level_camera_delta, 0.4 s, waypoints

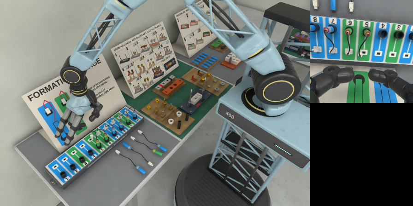R -285 775 659, -2 100 -3, -62 -4 -78, 23, tips 0 -24 158, 30 124 157, 0 22 160, -30 125 157. Base. Camera 915, 0 70 71, 100 -1 0

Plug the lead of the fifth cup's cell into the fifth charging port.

R499513501500506500501t500500501m500500500r500501499 B500500500
